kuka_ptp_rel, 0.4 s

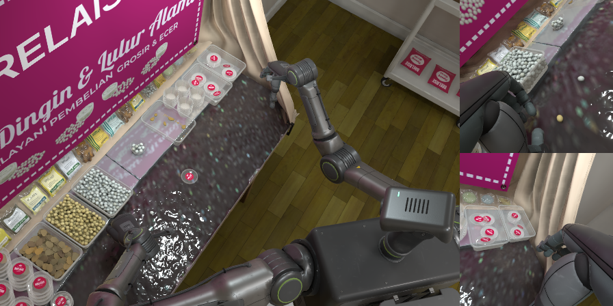R joints 62 -11 75 -10 -98 26, 787 40 963, -1 9 -100, 100 -5 -2, 114, tips 18 -13 147, 25 124 148, 5 125 149, -15 125 145, -33 123 122. L joints -36 88 129 26 -47 78, 371 585 795, 0 0 -100, -94 -34 0, 12, tips 20 -35 128, 21 -77 130, 8 -52 89, -12 -48 78, -26 -46 71. Torso joints 658. Camera -241 645 2327, 48 -25 -84, -22 -96 16

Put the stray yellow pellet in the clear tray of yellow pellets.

R: PTP_REL {A1 -0.05, A2 0.07, A3 0.02, A4 0.08, A5 0.03, A6 0.00}
L: PTP_REL {A1 6.65, A2 -11.26, A3 -1.26, A4 1.33, A5 -7.43, A6 -11.22}
L: GRIP(11.8)
